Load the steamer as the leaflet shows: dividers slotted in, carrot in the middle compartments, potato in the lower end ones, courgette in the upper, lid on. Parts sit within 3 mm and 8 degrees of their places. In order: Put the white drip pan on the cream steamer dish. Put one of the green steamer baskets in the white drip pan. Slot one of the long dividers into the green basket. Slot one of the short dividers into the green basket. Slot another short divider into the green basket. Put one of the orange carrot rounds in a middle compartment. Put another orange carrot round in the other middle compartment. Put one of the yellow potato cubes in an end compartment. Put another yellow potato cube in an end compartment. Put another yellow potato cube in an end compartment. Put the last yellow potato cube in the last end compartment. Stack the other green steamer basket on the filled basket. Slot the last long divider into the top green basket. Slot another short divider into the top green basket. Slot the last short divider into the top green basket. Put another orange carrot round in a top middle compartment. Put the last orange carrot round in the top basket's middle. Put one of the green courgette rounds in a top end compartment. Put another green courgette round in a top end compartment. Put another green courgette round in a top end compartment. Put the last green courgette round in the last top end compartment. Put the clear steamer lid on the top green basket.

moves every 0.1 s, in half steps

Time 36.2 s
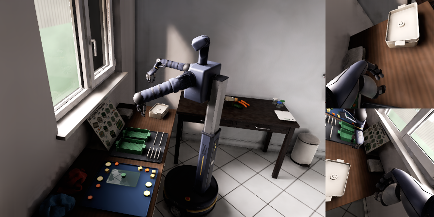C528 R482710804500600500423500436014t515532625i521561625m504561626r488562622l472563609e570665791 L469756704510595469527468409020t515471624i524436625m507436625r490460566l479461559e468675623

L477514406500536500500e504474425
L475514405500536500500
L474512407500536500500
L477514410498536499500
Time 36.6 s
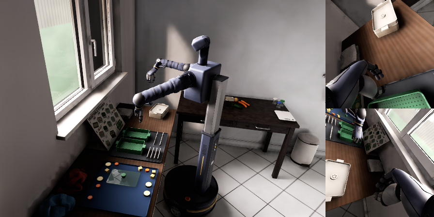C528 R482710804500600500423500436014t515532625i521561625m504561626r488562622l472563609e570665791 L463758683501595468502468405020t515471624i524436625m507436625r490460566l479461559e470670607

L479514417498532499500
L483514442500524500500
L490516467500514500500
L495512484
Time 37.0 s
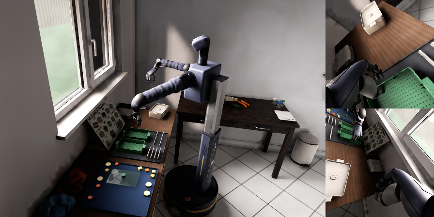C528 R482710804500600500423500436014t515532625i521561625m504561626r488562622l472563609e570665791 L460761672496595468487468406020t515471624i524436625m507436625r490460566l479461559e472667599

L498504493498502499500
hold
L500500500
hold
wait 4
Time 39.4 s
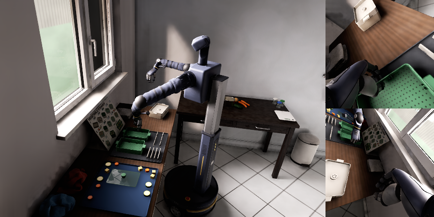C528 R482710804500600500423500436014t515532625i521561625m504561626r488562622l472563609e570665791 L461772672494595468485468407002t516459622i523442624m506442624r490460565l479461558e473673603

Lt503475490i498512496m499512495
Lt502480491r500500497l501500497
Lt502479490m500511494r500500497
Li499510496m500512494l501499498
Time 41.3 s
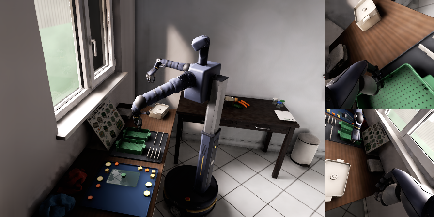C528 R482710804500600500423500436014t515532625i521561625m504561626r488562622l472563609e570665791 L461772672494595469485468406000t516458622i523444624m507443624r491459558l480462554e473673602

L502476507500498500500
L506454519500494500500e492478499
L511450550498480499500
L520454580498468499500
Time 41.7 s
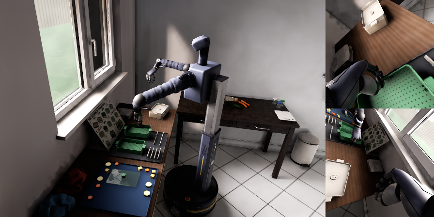C528 R482710804500600500423500436014t515532625i521561625m504561626r488562622l472563609e570665791 L463764679498595468495468405000t516458623i523444624m507443624r491459558l480462554e471670603

L525458597497464501500
L524462599497464501500
L527464595498462499500
L530464594498462499500
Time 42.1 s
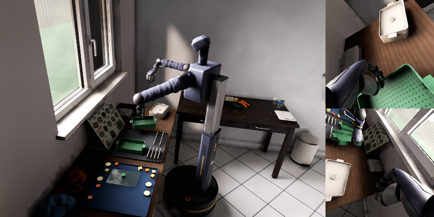C528 R482710804500600500423500436014t515532625i521561625m504561626r488562622l472563609e570665791 L468757698506594468518467407000t516458623i523444624m507443624r491459558l480462554e468674617

L530464592498462499500
L529468592498462499500e498512583
L526474593500462500500e503510587
L526482593500462500500e510514592
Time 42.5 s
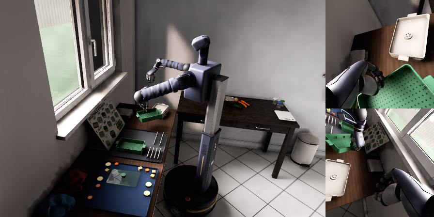C528 R482710804500600500423500436014t515532625i521561625m504561626r488562622l472563609e570665791 L475750721517594471547466418000t516458623i523444624m507443624r491459558l480462554e468677635

L524488592498462499500e515516594
L524490592498462499500e523514596
L526492593498462499500e529512596
L528496594500462500500e537510599
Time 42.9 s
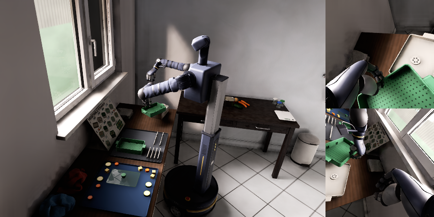C528 R482710804500600500423500436014t515532625i521561625m504561626r488562622l472563609e570665791 L481749742525594476568465436000t516458623i523444624m507443624r491459558l480462554e473680656

L528498594500462500500e546508597
L528500594500464500500e554504598
L527502589500464500500e559500595
L523502582500466500500e561494588
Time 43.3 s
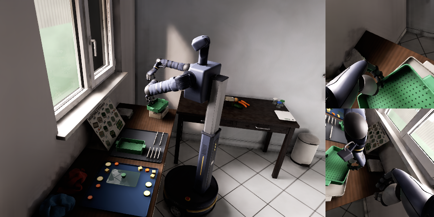C528 R482710804500600500423500436014t515532625i521561625m504561626r488562622l472563609e570665791 L487749763531594484583465457000t516458623i523444624m507443624r491459558l480462554e484681677

L517506558500476500500
L510510533500486500500
L506508515500492500500
L503502505
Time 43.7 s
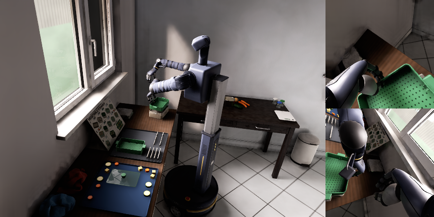C528 R482710804500600500423500436014t515532625i521561625m504561626r488562622l472563609e570665791 L489751770533594487587465466000t516458623i523444624m507443624r491459558l480462554e493681688

hold
L500498500
hold
hold
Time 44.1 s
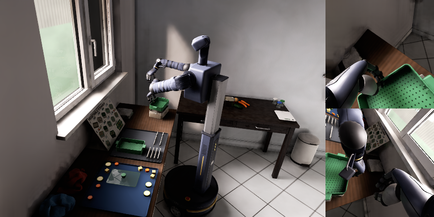C528 R482710804500600500423500436014t515532625i521561625m504561626r488562622l472563609e570665791 L489751770533594487587465466000t516458623i523444624m507443624r491459558l480462554e493681688

L500498500
hold
hold
L500506500498500499500
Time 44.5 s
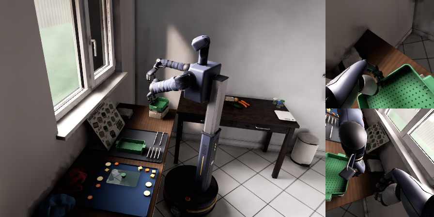C528 R482710804500600500423500436014t515532625i521561625m504561626r488562622l472563609e570665791 L489751770533594487587465466000t516458623i523444624m507443624r491459558l480462554e493681688

L500512500497498501500
L501514498497498501500
L499514497497498501500
L498514499
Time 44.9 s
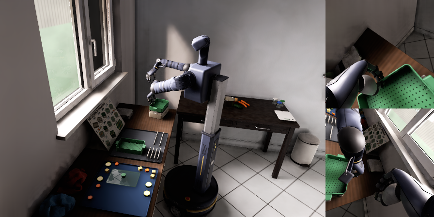C528 R482710804500600500423500436014t515532625i521561625m504561626r488562622l472563609e570665791 L489755770531594486588466468000t516458623i523444624m507443624r491459558l480462554e495682689

L500514500498500499500
L500512500
L500508500
L501504498
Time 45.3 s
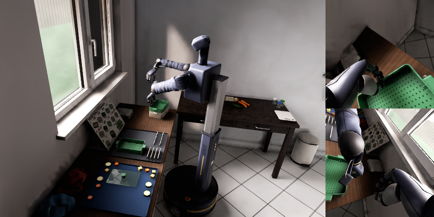C528 R482710804500600500423500436014t515532625i521561625m504561626r488562622l472563609e570665791 L489757770532594485588465468000t516458623i523444624m507443624r491459558l480462554e497682691

L501502498
L500502500
hold
hold
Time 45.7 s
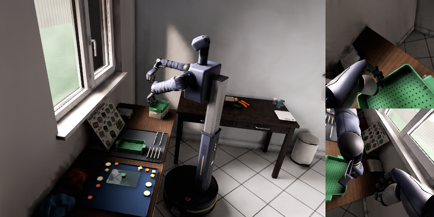C528 R482710804500600500423500436014t515532625i521561625m504561626r488562622l472563609e570665791 L489758770532594485588465468000t516458623i523444624m507443624r491459558l480462554e498683691

L502500501500500500500t501484493i499507498m499509496l500500501
Lt500494498i500502499m500503499l500500501
L500498500t500501500i500499500m500499500l501500500
Lt500502500i500498500m500498500l500500499
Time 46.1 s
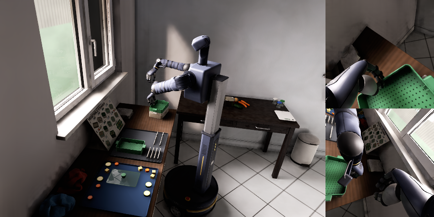C528 R482710804500600500423500436014t515532625i521561625m504561626r488562622l472563609e570665791 L489758770531594485588465468002t516460623i524443624m508443624r491459558l479462554e498683691

Lt500503500i500497500m500496500
Lt500503500i500496500m500495500
Lt500508501i500494501r500500502l500500502
Li500496501m499497501r499499505l500499504
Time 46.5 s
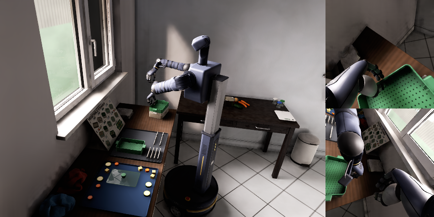C528 R482710804500600500423500436014t515532625i521561625m504561626r488562622l472563609e570665791 L489757770532594485588465468013t516466624i524438625m508438624r491459558l479462554e498683691

Lm499498501r500501506
Lr500501504l501500502
Lt500502500i500499500r500501503l501500502
Lr500500502
L501496498
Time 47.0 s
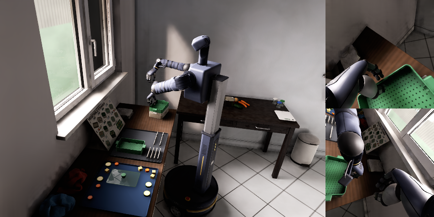C528 R482710804500600500423500436014t515532625i521561625m504561626r488562622l472563609e570665791 L489757770532594485588465468019t515470624i524437625m507436625r490460564l479462558e498683691

L501476498r500500502l500499501
L498452493501498503500
L490440467503496505500
L484444440504496508500e429488434
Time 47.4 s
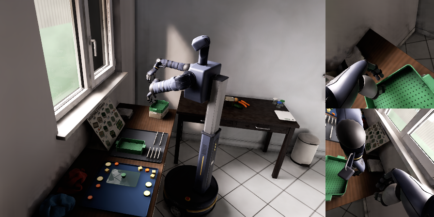C528 R482710804500600500423500436014t515532625i521561625m504561626r488562622l472563609e570665791 L489750769530594486589467469020t515470624i524436625m507436625r490460566l479461559e491681686

L490466417503496509500
L501492401502494507500
L509510396502494507500
L510518394502496507500
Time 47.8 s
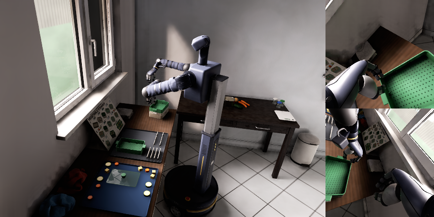C528 R482710804500600500423500436014t515532625i521561625m504561626r488562622l472563609e570665791 L487745748523597491593475472020t515470624i524436625m507436625r490460566l479461559e479683667

L514522395502496507500e472516413
L513522397502496507500e477510417
L514522395500496506500e483510417
L514522395501496504500e489508414
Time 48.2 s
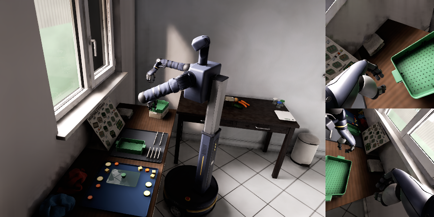C528 R482710804500600500423500436014t515532625i521561625m504561626r488562622l472563609e570665791 L490750725518598493595481474020t515470624i524436625m507436625r490460566l479461559e474686647

L513518397503496505500
L513516397502496507500
L513520397502496507500
L513522397502496507500
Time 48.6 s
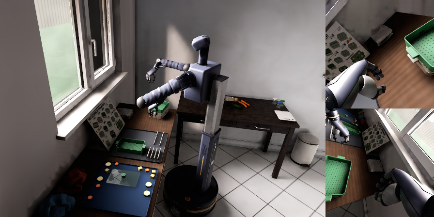C528 R482710804500600500423500436014t515532625i521561625m504561626r488562622l472563609e570665791 L493754702513599496596486477020t515470624i524436625m507436625r490460566l479461559e473687628

L513524397500496506500e508492420
L513524399500496506500e509486423
L511524398502496507500e516486421
L511522398502496507500e519484418
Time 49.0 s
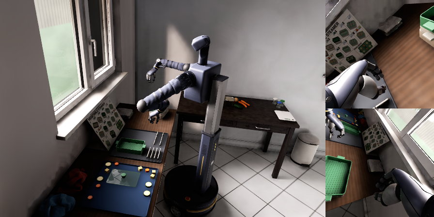C528 R482710804500600500423500436014t515532625i521561625m504561626r488562622l472563609e570665791 L495759679508600498598492480020t515470624i524436625m507436625r490460566l479461559e476684610

L513520399502496507500e521480423
L514520401502496507500e523478430
L516520408502496507500e523478438
L513522418500496506500
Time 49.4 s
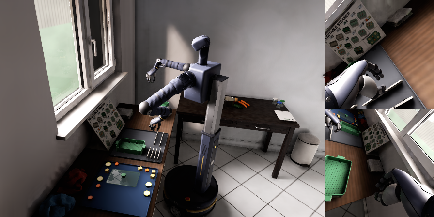C528 R482710804500600500423500436014t515532625i521561625m504561626r488562622l472563609e570665791 L498763660503600500598497482020t515471624i524436625m507436625r490460566l479461559e481680594

L509520442501498504500
L505518466
L503512486
L499506496
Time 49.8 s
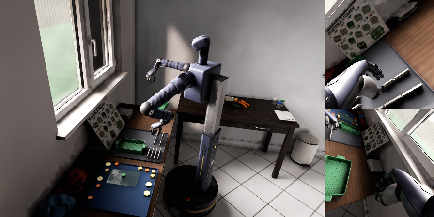C528 R482710804500600500423500436014t515532625i521561625m504561626r488562622l472563609e570665791 L500767649500600500599500484020t515471624i524436625m507436625r490460566l479461559e483678589

hold
L501502498
hold
L502500501
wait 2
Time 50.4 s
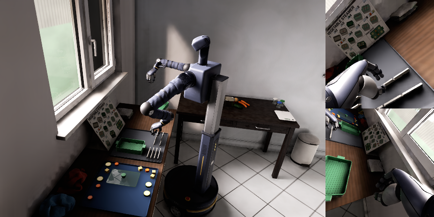C528 R482710804500600500423500436014t515532625i521561625m504561626r488562622l472563609e570665791 L500767649501600500599499484020t515471624i524436625m507436625r490460566l479461559e483678589

L529500495501500511500t500497500i500503500m500503500
L558502490504500520500i500501500m500501500
L563500489504498520500t501488497i499505499m499505498r500500498l500500498
L547498492502498513500t500499500i500501500m500501500r499500500l500500501
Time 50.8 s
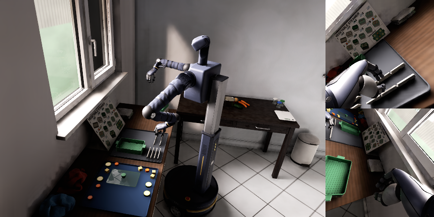C528 R482710804500600500423500436014t515532625i521561625m504561626r488562622l472563609e570665791 L509767647490599502598511484014t516467624i523438625m506438625r490460566l479461559e488687591

L525500496502500507500t501490497i499505499m500506498r500500498l500500499e508522513
L509502499t499504502i501500501m500499502r500500501l500500501
Lt500496499i500502499m500502499r500500499
Lt499506502i501498501m500498501r500500501
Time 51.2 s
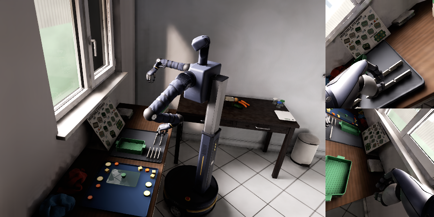C528 R482710804500600500423500436014t515532625i521561625m504561626r488562622l472563609e570665791 L512768647486599503598514484008t516463623i523441625m506441625r490460565l479461559e489690593

hold
Lm500498501
hold
hold
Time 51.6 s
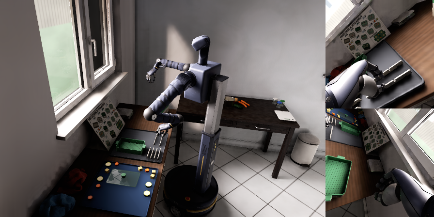C528 R482710804500600500423500436014t515532625i521561625m504561626r488562622l472563609e570665791 L512767647487599503598514484013t515467624i524439626m506440625r490460566l479461559e489690593

L500518500499500502500
L501534498
L501536496
L501530498
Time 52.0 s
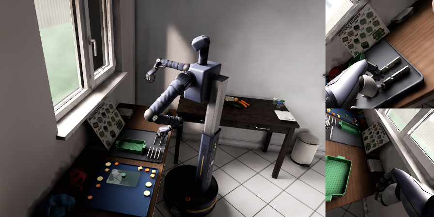C528 R482710804500600500423500436014t515532625i521561625m504561626r488562622l472563609e570665791 L512774646486599502598515484013t515467624i524439626m506440625r490460566l479461559e490693594

L500518500
hold
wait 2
Lt500495500i500505500m500504500
hold
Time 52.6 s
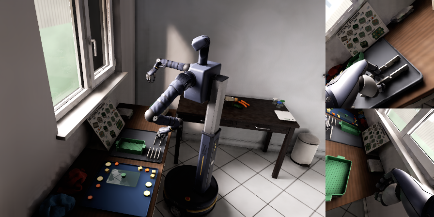C528 R482710804500600500423500436014t515532625i521561625m504561626r488562622l472563609e570665791 L512775646486599502598514484012t515466624i524440626m506440625r490460566l479461559e491694595

Lt500495500i500506500m500504500
Lt500495500i500506500m500505500
Lt500496500i500506500
Lt500501500i499502499m500505500
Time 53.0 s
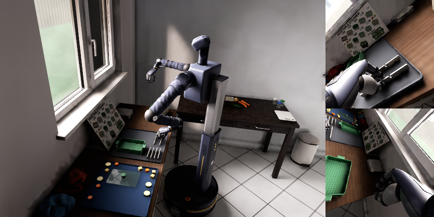C528 R482710804500600500423500436014t515532625i521561625m504561626r488562622l472563609e570665791 L512775646486599502598514484002t515462625i524445626m506445625r490460566l479461559e491694595

Lt500495498i499504498m500501499
Lt501487495i498506497m500503497r500499498l500500498
Lt502479492i498508497m499505496r500500497l501500497
L502500501t502480492i498509496m499507496
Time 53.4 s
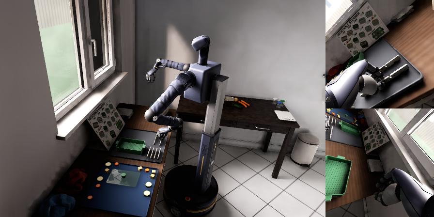C528 R482710804500600500423500436014t515532625i521561625m504561626r488562622l472563609e570665791 L512775646486599502598514484000t515462624i524447625m506446625r490460565l478461559e491694595

Lr500500497l501499497
L500500500t502482493i497510496r500500497
Ll500500498
Lr500500497l500500498
hold
Ll502502500
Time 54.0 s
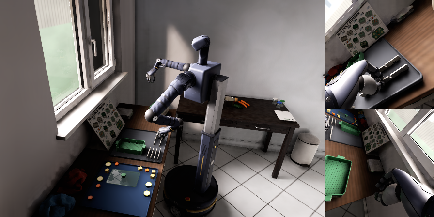C528 R482710804500600500423500436014t515532625i521561625m504561626r488562622l472563609e570665791 L512775646486599502598514484000t515460624i523447626m506446624r490460559l479460553e491694595

Ll501502500
hold
Ll501500500
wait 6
L501476504
L501454517
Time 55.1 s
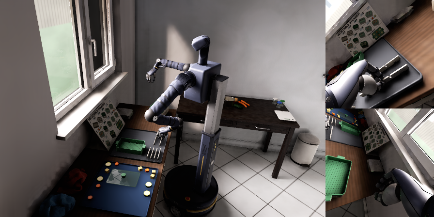C528 R482710804500600500423500436014t515532625i521561625m504561626r488562622l472563609e570665791 L512773647486599502598514484000t515460624i523447626m506446624r490460559l480462554e490693594

L497450547500502500500e486502523
L494454580499506502500e484518549
L494458599499506502500e487528563
L496462606501506503500e491530571
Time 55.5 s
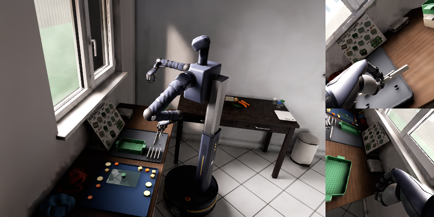C528 R482710804500600500423500436014t515532625i521561625m504561626r488562622l472563609e570665791 L511763662485599503597515481000t515460624i523447626m506446624r490460559l480462554e487696603

L497464604501506503500e494528576
L496464600502504501500e495524578
L496462600502504501500e494520580
L494462601501506503500e496516583
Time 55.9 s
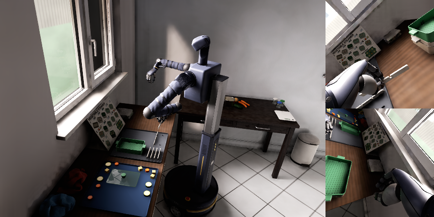C528 R482710804500600500423500436014t515532625i521561625m504561626r488562622l472563609e570665791 L510755685484599504596516478000t515460624i523447625m506446624r490460559l480462554e486702620

L494460601501506503500e498508583
L494460599502506501500e498502582
L494462599502506501500e500498582
L494464599501506503500
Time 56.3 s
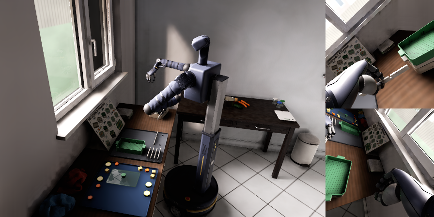C528 R482710804500600500423500436014t515532625i521561625m504561626r488562622l472563609e570665791 L508746707483598506595518474000t515460624i523447625m506446624r490460559l480462554e486703639

L495468604501506503500
L496474606502506501500
L494482608502506501500e513484580
L492488607501506503500e514480578
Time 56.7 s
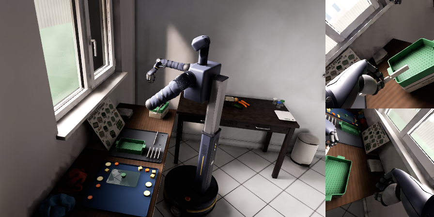C528 R482710804500600500423500436014t515532625i521561625m504561626r488562622l472563609e570665791 L507741731482598506593519470000t515460624i523447625m506446624r490460559l480462554e488701657

L490494606501506503500e520482574
L492502607502506501500e525484570
L493508603504506501500e530484567
L496512594504506501500e533486559
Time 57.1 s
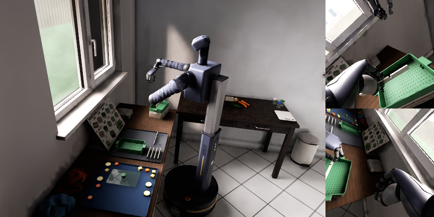C528 R482710804500600500423500436014t515532625i521561625m504561626r488562622l472563609e570665791 L505741754482598508592520466000t515460624i523447625m506446624r490460559l480462554e494697673

L497516566
L498520537502502501500
L497514514
L499506502
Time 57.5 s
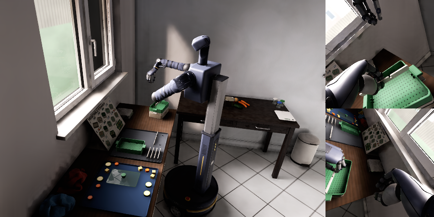C528 R482710804500600500423500436014t515532625i521561625m504561626r488562622l472563609e570665791 L505744765481598508591520464000t515460624i523447625m506446624r490460559l480462554e499696680

L501504498
hold
hold
hold
